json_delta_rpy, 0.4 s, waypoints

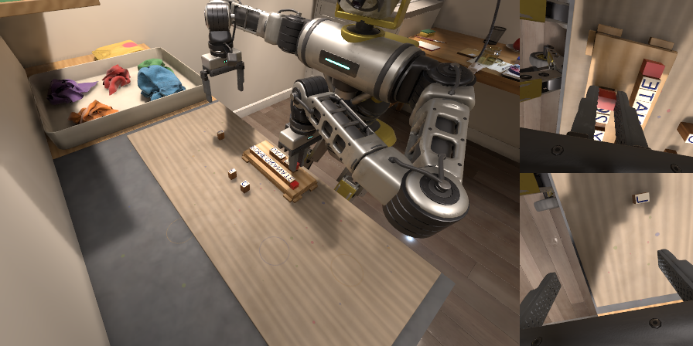R 280 -277 132, 0 0 -100, 100 1 0, 110. L 272 57 62, 0 0 -100, 100 1 0, 19. Base. Camera 640 348 513, -43 -53 -73, -78 62 2

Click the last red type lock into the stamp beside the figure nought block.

{"right": {"position": {"x": 0.1, "y": 0.1, "z": 0.0}}, "left": {"position": {"x": 0.2, "y": -1.7, "z": -3.9}, "rotation": {"roll": -0.1, "pitch": 0.1, "yaw": -0.2}, "grip": 0.00}, "base": {"forward": -0.1, "left": 0.0, "turn_left": 0.0}}
